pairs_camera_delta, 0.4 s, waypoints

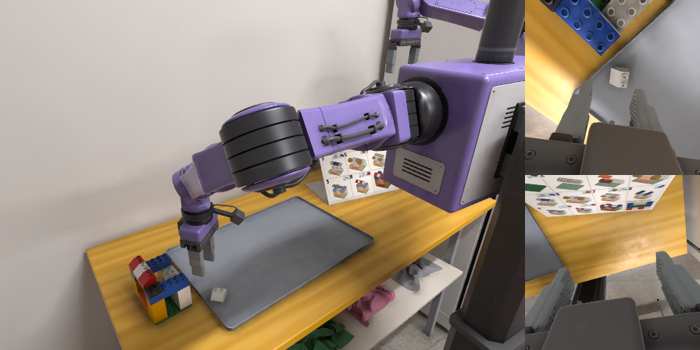R 474 -366 1143, 2 90 43, 88 -21 42, 94. L -138 205 778, 1 91 42, 28 -41 87, 44. Base. Camera 640, -2 -90 -43

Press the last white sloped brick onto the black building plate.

R: position x=-1 y=+0 z=+0 | L: position x=+35 y=+64 z=+37 rotation rx=+0.1 ry=-3.1 rz=-2.1 grip=-4 | base forward=+0 left=+0 turn_left=+0.0
